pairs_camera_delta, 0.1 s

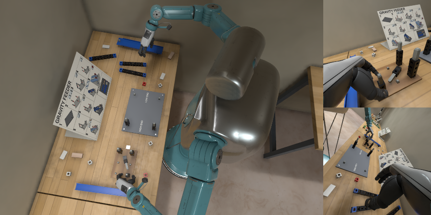R -82 -332 1261, -5 36 93, -56 76 -32, 60, tips 15 9 125, 21 84 126, 4 84 125. L -186 366 1159, 4 -15 99, 99 16 -2, 31, tips 15 -14 125, 15 -76 126, 6 -44 74. Base. Camera 1282, 5 -36 -93

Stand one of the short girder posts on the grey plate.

R: position x=+0 y=+0 z=+0 grip=-1 thumb thumb_x=+0 thumb_y=+0 thumb_z=+0 index index_x=+0 index_y=+1 index_z=+0 middle middle_x=+0 middle_y=+0 middle_z=+0 | L: position x=+0 y=+3 z=+15 rotation rx=-0.2 ry=-0.1 rz=-0.1 grip=-4 thumb thumb_x=+0 thumb_y=-4 thumb_z=+0 index index_x=+0 index_y=+2 index_z=+0 middle middle_x=+1 middle_y=+0 middle_z=+0
